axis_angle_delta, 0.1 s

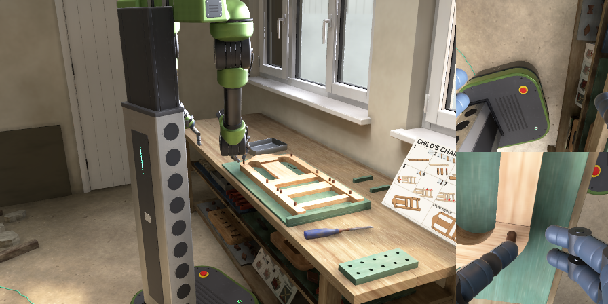R 417 153 70, 0 0 -100, -100 6 0, 23, tips 0 -21 145, 12 20 147, -12 20 147. L 276 401 114, -1 0 -100, 94 -35 -1, 111, tips 0 65 146, 12 -63 147, -12 -63 147. Base. Camera -853 -1361 774, 59 74 -32, 78 -63 -3

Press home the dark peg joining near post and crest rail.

right position: 0.0 0.0 -0.6; rotation: -0.76 0.55 -0.34 0.1; gripper: 2.4; thumb: 0.0 0.0 0.0; index: 0.0 0.1 0.0; middle: 0.0 0.0 0.0
left rotation: 0.99 -0.10 0.04 0.1; thumb: 0.0 0.0 0.0; index: 0.0 0.0 0.0; middle: 0.0 0.0 0.0
base: 0.0 0.0 0.0
